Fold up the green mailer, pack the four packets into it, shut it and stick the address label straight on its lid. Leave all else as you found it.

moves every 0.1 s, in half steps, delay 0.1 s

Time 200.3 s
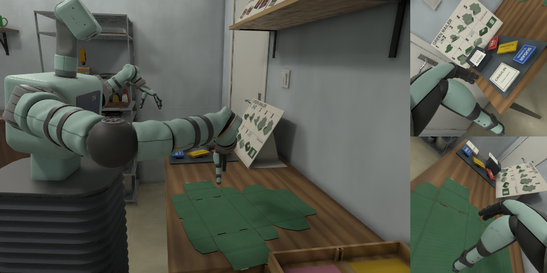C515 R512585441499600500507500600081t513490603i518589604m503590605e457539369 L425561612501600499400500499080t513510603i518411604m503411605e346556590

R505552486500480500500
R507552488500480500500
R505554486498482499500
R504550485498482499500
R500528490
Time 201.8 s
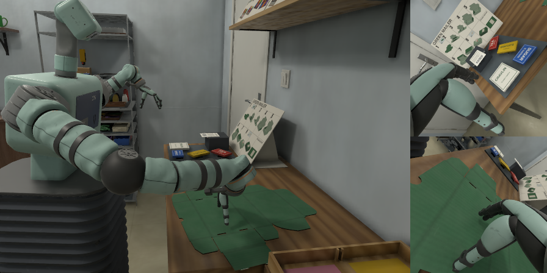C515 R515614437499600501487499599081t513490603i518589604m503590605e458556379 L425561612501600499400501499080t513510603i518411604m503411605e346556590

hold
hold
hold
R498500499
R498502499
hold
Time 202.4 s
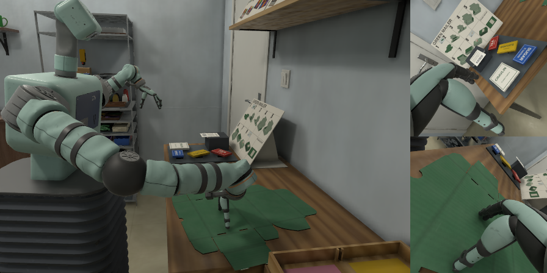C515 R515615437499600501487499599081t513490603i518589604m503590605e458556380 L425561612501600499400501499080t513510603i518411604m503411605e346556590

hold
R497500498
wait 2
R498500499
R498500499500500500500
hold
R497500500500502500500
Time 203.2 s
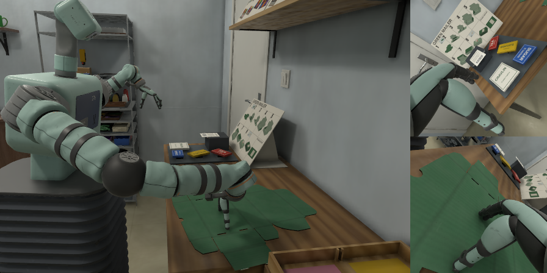C515 R515615437499600502487498599081t513490603i518589604m503590605e458557380 L425561612501600499400501499080t513510603i518411604m503411605e346556590

R494500508500504500500
R491500516500508500500
R489500522500510500500
R489500522500510500500
R489502522500510500500
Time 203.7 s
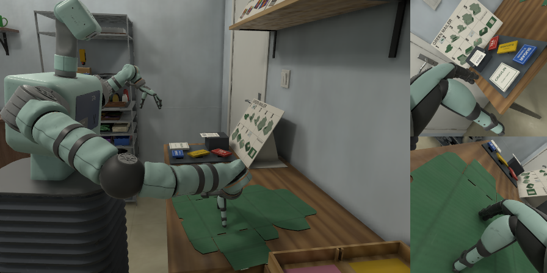C515 R514615441500600502494498600081t513489603i518589604m503589605e457557379 L425561612501600499400501499080t513510603i518411604m503411605e346556590

R486502522500510500500
R485502523499510502500m500502500
R486502522499510502500
R487502520500510500500
R489502522500510500500e502494504
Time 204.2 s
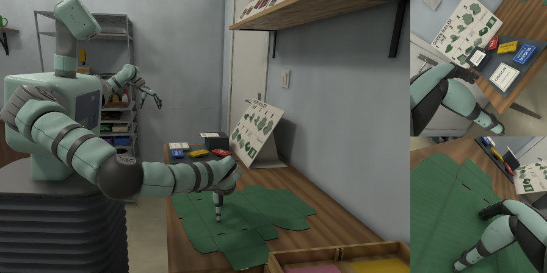C515 R511615447500600503504497600081t513489603i518589604m503589605e457557378 L425561612501600499400501499080t513510603i518411604m503411605e346556590

R489502524497510500500m501502501
R489502524497510500500m501502501
R489502524500510500500
R490504523500510500500m501503500
R490504523499510502500
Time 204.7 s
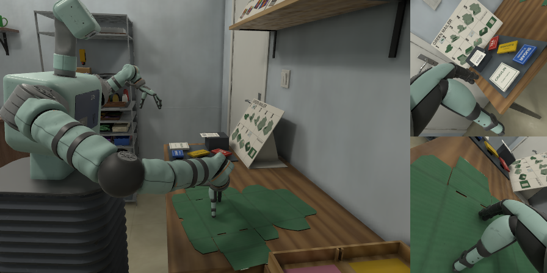C515 R509615453500600503514497599081t513489603i518589604m504589606e457556378 L425561612501600499400501499080t513510603i518411604m503411605e346556590

R489504522499508502500
R492504514m500503500
hold
hold
hold
R502490491496492502500m500501500
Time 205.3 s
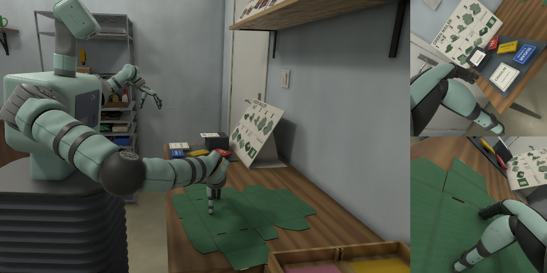C515 R508615456500600503518497598081t512489603i518589604m504591605e458556379 L425561612501600499400501499080t513510603i518411604m503411605e346556590

R505480481494484501500t501502501
R509482472497480500500t500501500m500499500
R512490464498476499500m500498500
R513496460500476500500
R514496458500476500500
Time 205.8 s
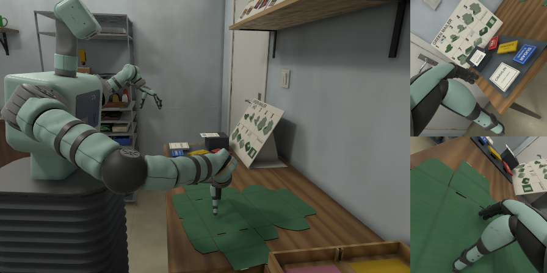C515 R510613450500600501501499600081t513490603i518589604m504591605e458555379 L425561612501600499400501499080t513510603i518411604m503411605e346556589

R515496461500476500500
R514498468500478500500
R507498480498486499500
hold
hold
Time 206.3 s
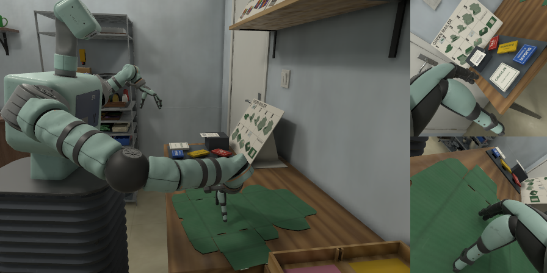C515 R514613442500600501483499599081t513490603i518589604m504590605e459555381 L425561612500600499400500499080t513510603i518411604m503411605e346556589

hold
Rt500499500i500501500
Rt500494498i500507497m500504498
Rt499487493i500513492m500511493
Rt500483489i500518487m500517488
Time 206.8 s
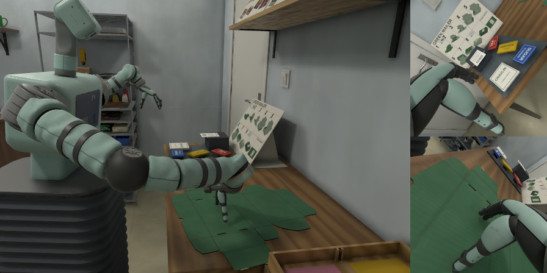C515 R514613442500600500484500599081t513484601i518595602m504594603e459555381 L425561612500600499400500499080t513510603i518411604m503411605e346556589

Rt498485488i500515489m500516488
Ri500511491m500511492
Rt498495495i500505495m500506496
Rt502498498
Rm500501499
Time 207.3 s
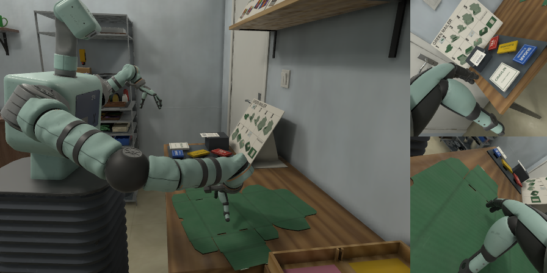C515 R514613442500600500484500599081t511469589i518610590m503611591e459555381 L425561612501600499400501499080t513510603i518411604m503411605e346556589

R500502497
R500512497502500501500
R498520499
R498522499
R498516499
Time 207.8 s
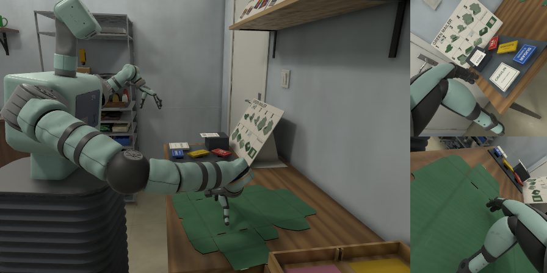C515 R514617442499600501484499599081t513469589i518610590m503611591e459557383 L425561612501600499400501499080t513510603i518411604m503411605e346556589

R498506499
hold
hold
R497500498
hold
hold
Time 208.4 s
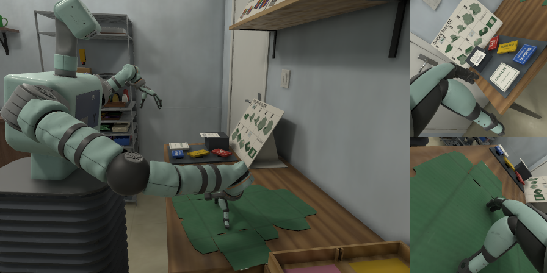C515 R514618442499600501484499599081t513469589i518610590m503611591e459558384 L425561612501600499400501499080t513510603i518411604m503411605e346556589

R498498499
hold
hold
R497500498
hold
R498500499
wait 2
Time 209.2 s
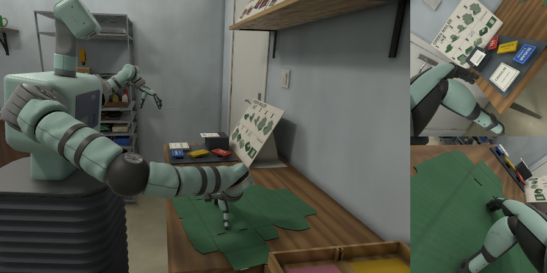C515 R514619442499600501484499599081t513469589i518610590m503611590e459558384 L425561612501600499400501499080t513510603i518411604m503411605e346556589

Rt499499500
R497500500497500500500
R496498509497504500500t499499499
R493498515498506499500t499500499m500499501
R492500517498508499500t500500499
R491500518500508500500t501500500
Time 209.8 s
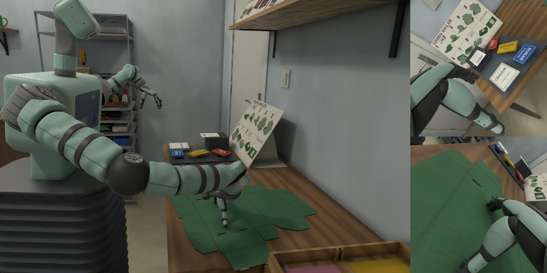C515 R513619446500600500489500599081t512469588i518610590m504611590e459558384 L425561612501600499400501499080t513510603i518411604m503411605e346556589

R491500518500508500500
R492502514498508499500
R494502508
Rm500499502
R497500500499500502500
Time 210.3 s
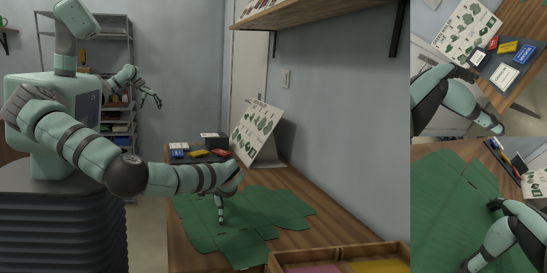C515 R512619448500600501493499600081t513468589i518610590m503611590e458559383 L425561612501600499400501499080t513510603i518411604m503411605e346556589

hold
R498502499
R498498499m500499501e504492501
R496480499
R495460496497502500500
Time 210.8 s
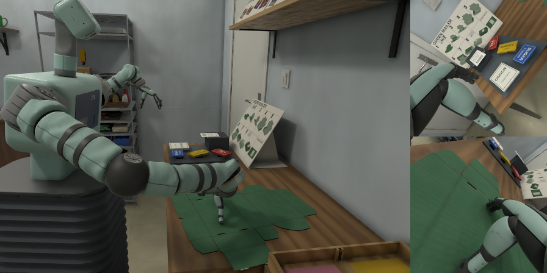C515 R511617448499600501493499600081t513468589i518610590m503610592e459557382 L425561612500600499400500499080t513510603i518411604m503411605e346556590

R491460478498514499500m500500499
R485474461500526500500
R482482454500532500500m500501499
R484484455500534500500
R484482458502534501500
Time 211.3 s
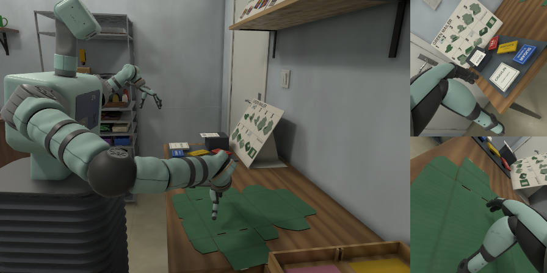C515 R508610439500600500517500599081t513468589i518610590m503611591e453551369 L425561612501600499400501499080t513510603i518411604m503411605e346556589

R484482458502534501500
R483480457500532500500
R483482459500530500500
R488488476502518501500
hold
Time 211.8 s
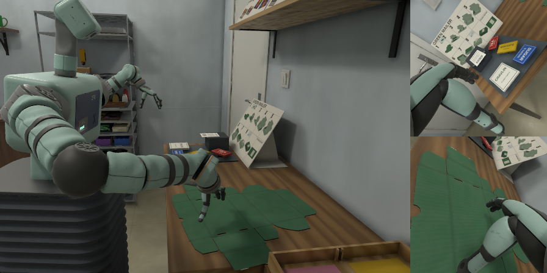C515 R505606429500600501543500590081t513468589i518610590m503611591e446545358 L425561612501600499400501499080t513510603i518411604m503411605e346556590

R498498499500500500500
hold
hold
hold
Rt500502502i499497503m500494503
Rt500508507i497491508m500467506
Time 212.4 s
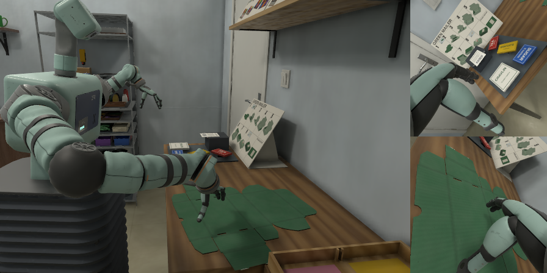C515 R505607429500600500543500590081t513469589i518610590m503610591e445545358 L425561612501600499400501499080t513510603i518411604m503411605e346556590

Rt501514511i496484512m501438492
Rt501517511i496484510m502436472
Rt502514508i498486507m501459466
Rm501484477
Rt501504502
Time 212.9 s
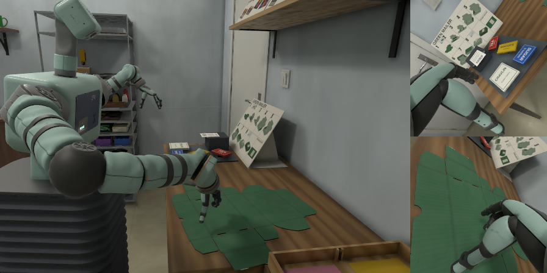C515 R505607429500600500543500590064t515488602i513590603m505538565e445545358 L425561612501600499400501499080t513510603i518411604m503411605e346556590

Rm500499497
hold
Rt498500500
hold
Rt498500500
hold
Rt500503501i500498501
R494498495500510500500t500509500i499489498
R486500489500524500500t500513496i499483490e490484487
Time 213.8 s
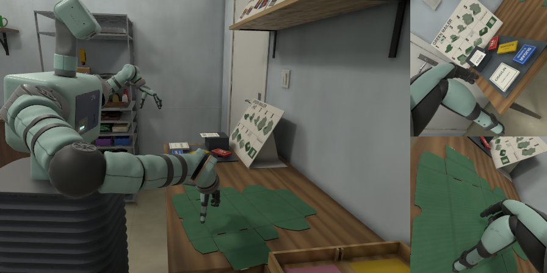C515 R505607429500600500544500590060t513490604i513588604m505537562e445545357 L425561612500600499400500499080t513510603i518411604m503411605e346556590

R480500487500532500500t500514489i500485488
R478498489500534500500t500512487i501490489
R477498487500534500500t500511490i501490495
R477498487500534500500t501511495i501491498
R478498489500534500500t500503499i500497499
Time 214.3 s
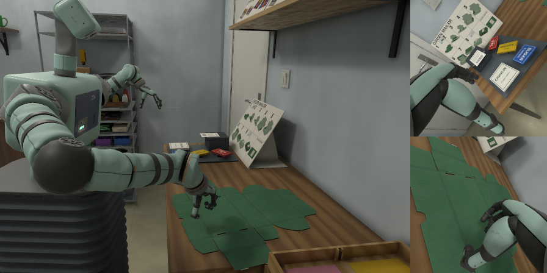C515 R499607426500600500569500573028t513511592i513565592m505537562e440542353 L425561612501600499400501499080t513510603i518411604m503411605e346556589

R478500489500534500500t500510498i501491497m500500498
R478500489500534500500t500503500i500499500m501500500
R478498489500534500500m500500501
R477498487500534500500t500500499i500498500m500500501
R475498486500534500500t500507498i501491497m500500498
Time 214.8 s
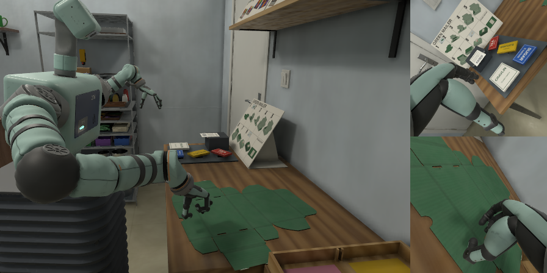C515 R494607423500600500588500547018t514518591i514560591m505537562e436545350 L425561612501600499400501499080t513510603i518411604m503411605e346556590

R482498491500524500500t500499500i500501501m500499500
R491498496500510500500t500498501m500500501
Ri499506502
R498498499500500500500
hold
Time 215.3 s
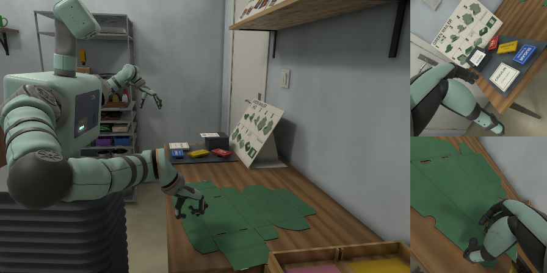C515 R491608421500600500594500533018t513518591i514561592m505537563e434546349 L425561612500600499400500499080t513510603i518411604m503411605e346556590

L500498497
L506506495497502498500
L518516489491504496500
L536528482485504493500e528532503
L553540473480506493500
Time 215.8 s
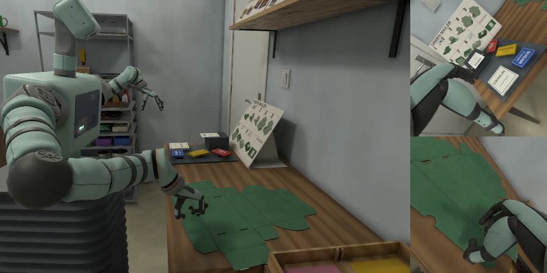C515 R491608421500600500594500534019t513518591i514561592m505537563e434547349 L430565610503600493400503501080t513510603i518411604m503411605e349560590

L570548461476510492500e555552504
L587552446470516490500
L603552428468520489500e584564499
L617550406468522489500
L631542381467526490500e614560489
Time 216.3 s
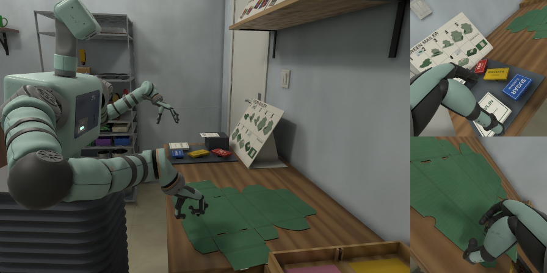C515 R491607421500600500594500534019t513518591i514561592m505537563e434547349 L460581588507592462402514517080t513510603i518411604m503410605e370575591

L636530358469532491500
L636516335473536489500
L628504313477540490500
L612488297483542492500
L593476289493544492500e652492455
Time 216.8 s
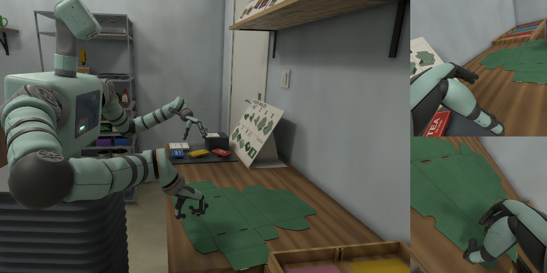C515 R491607421500600500594500534019t513518591i514561592m505537563e434546349 L492584545495582443414525544080t513510603i518411604m503410605e408584583

L571470288502544491500e646472453
L549470294507542490500e640458446
L528470305514540488500e628446441
L511476327519538485500e613434441
L501484350523534483500e599426442
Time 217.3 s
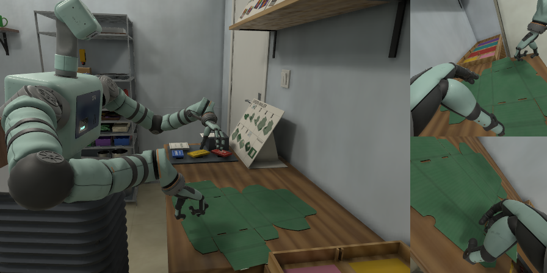C515 R491608421500600500594500534019t513518591i514561592m505537563e434546349 L504578491481589458441524577080t513510603i518411604m503410605e445571569

L496492376526528482500e585420444
L494498402529522482500e568420447
L496500426527518481500e555422451
L498502446525516481500e543428457
L504502462523512483500e534438463
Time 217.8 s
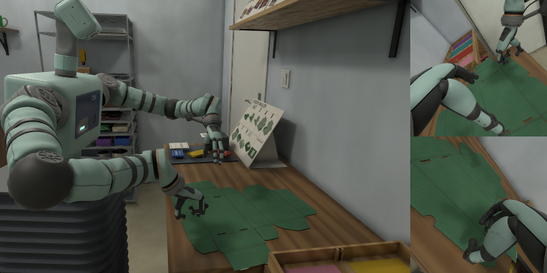C515 R491608421500600501594500534019t513518591i514561592m505537563e434546349 L504579466490599486462509592080t513510603i518411604m503410605e463549556

L505500476519508485500e524448468
L505498486515506487500e515460477
R499496502 L502496494510504490500
L498498499
L499498502501500498500
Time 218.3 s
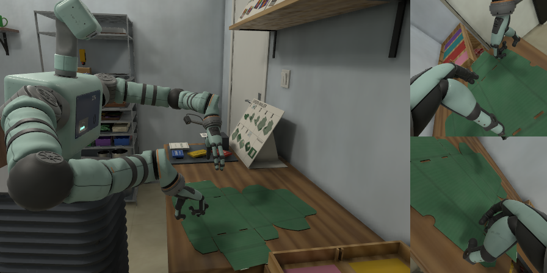C515 R491608421500600501594500534019t513518591i514561592m505537563e434546349 L506580463499600499467501594080t513510603i518411604m503410605e467541550

hold
hold
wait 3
L496494502
L495494504
hold
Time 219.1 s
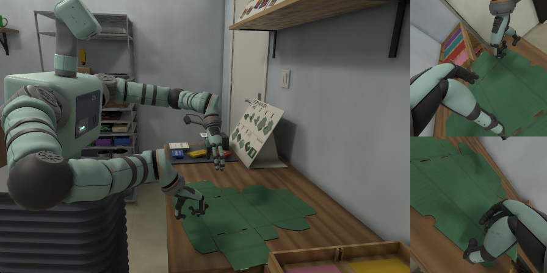C515 R491608421500600501594500534019t513518591i514561592m505537563e434546349 L506580463500600499467501594080t513510603i518411604m503410605e467540551

hold
L497502500m500501500
L498524499t500494501i500506501m500506500
L500548497t500489501i500511501m500512500
L498558496t500489501i500512501m500512500
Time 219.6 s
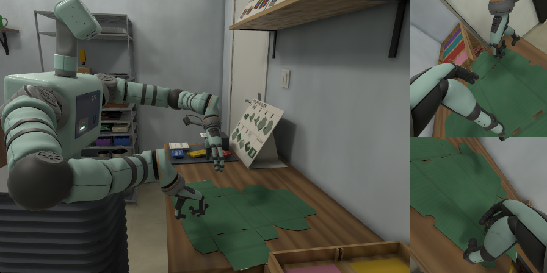C515 R491608421500600501594500534019t513518591i514561592m505537563e434546349 L506584462500600499467500594080t513507604i518415605m503414605e466544550

L498558496t500488500i500511500m500512500
L500556497t500488500i500511500m500512500
L500558500t500488500i500511500m500512500
L501558498t500488500i500511500m500512500e494530488
L501558496t500489500i500512500m500512500
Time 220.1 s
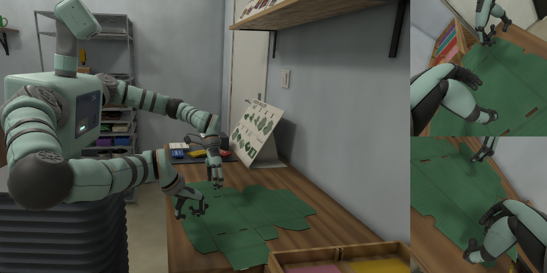C515 R491608421500600501594500534019t513518591i514561592m505537563e434546349 L506601461499600499467500594044t513489605i518433606m503433605e465553547

L498558499t500490500i500506500m500505500
L497552500t500497500i500505500m500505500
L497534500t500497500
L497514500t500496499i500506499m500503499
L496506502t500498500i500501500m500501500
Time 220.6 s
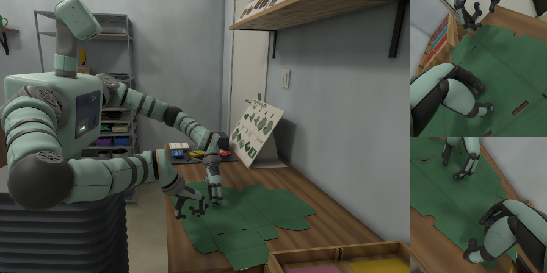C515 R491608421500600501594500534019t513518591i514561592m505537563e434546349 L507614460499600499467501594024t513480605i518443606m504443605e463560545

L498506503
L498506503
hold
hold
Ri504493503
Ri504488495
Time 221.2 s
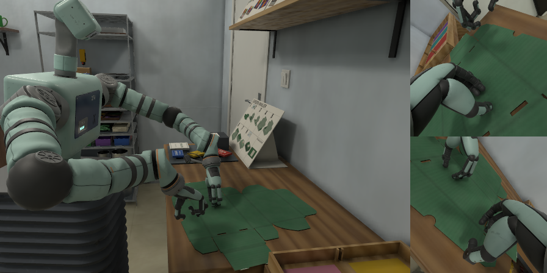C515 R491608421500600501594500534019t513518591i514561592m505537563e434547349 L507614460500600499467501594022t512478604i518444605m504443605e463560545

Ri503488495
Ri501488493
Ri500490492
Ri500491492
Ri500491491
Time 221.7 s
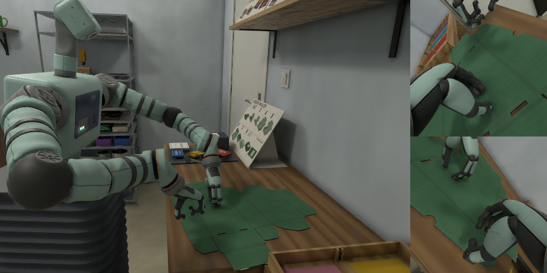C515 R491608421500600501594500534010t514518591i517543583m505537563e434547349 L507614460500600499467501594022t512478604i518444605m504443605e463560545

Ri500493491 Li501499500
Ri499493492
Ri499494492
Ri499494494 Li500499500
Ri499495494
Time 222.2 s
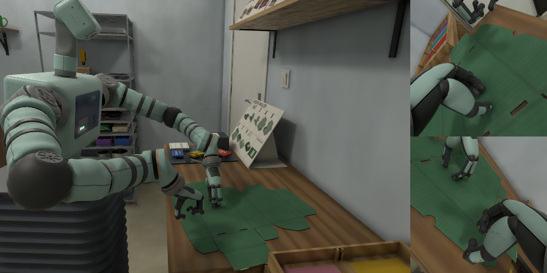C515 R491607421500600501594500534004t514518591i517532571m505537563e434546349 L507614460500600499467501594022t513478604i518444605m504443605e463560545

hold
Li500499500
Lt501500500
R499498504
hold
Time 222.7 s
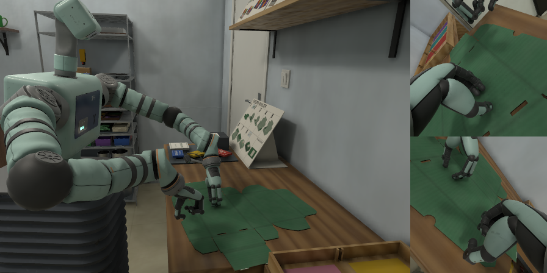C515 R491608421500600501594500534002t514517591i516527566m505537563e434547349 L507614460500600499467501594022t513478604i518443605m504443605e463560544

Li499499500
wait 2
R494512505499500502500 Lm500499500
R490528510499500504500 L498504503
R489536512499500504500 Li500500501
R490534510
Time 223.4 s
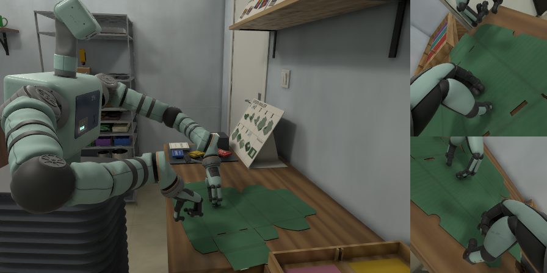C515 R489612422498600500594502534002t514517591i516527566m505537563e435550351 L507614460500600499467501594022t513478604i517443605m503443605e463560545

R494522508499500502500 Lt501501501
R498512503 Li501500500
R499508502 Lm500501500
R500506500
hold
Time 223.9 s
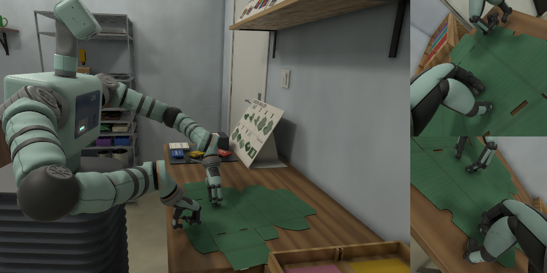C515 R488618423497600499594503534002t514517591i516527566m505537563e435554352 L507614460500600499467501594022t513478605i518443605m503443605e463560545

hold
hold
R498500499 Lt501501500
hold
hold
R499498502
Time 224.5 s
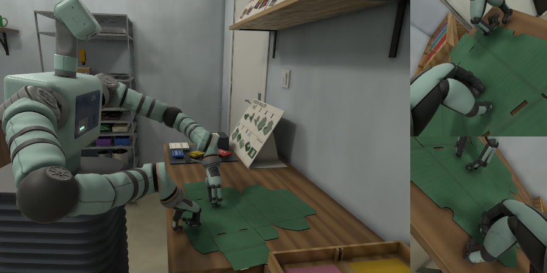C515 R488618423497600499594503534002t514517591i516527566m505537563e435554352 L507614460500600499467501594022t512478604i518443605m504444605e463560545

Lt500501500i499500500
hold
hold
R499500502
R499502502 Lt501501500
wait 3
R499498502
R499500502
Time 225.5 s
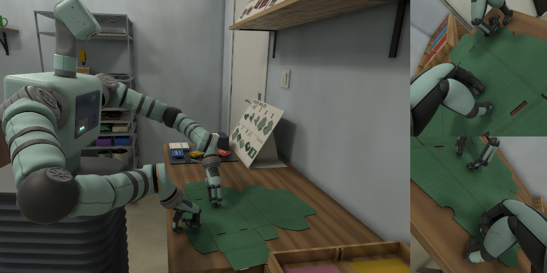C515 R488619423497600499594503534002t514517591i516527566m505537563e435554352 L507614460500600499467501594022t512478604i517444605m504444605e463560545

Lt502501501i501500501
hold
hold
L498504503
hold
R499498502
R499500502 Li500499499
hold
Lt501501500i499499499
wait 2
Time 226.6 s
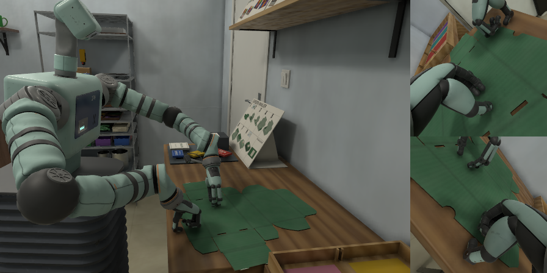C515 R488619423497600499594503534002t514517590i516527566m505537563e435555352 L507614461500600499467500594022t513478604i517443605m504444605e463560545

R500500500
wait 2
R502500501
R506500502
R508500503
R506502505
R505500504
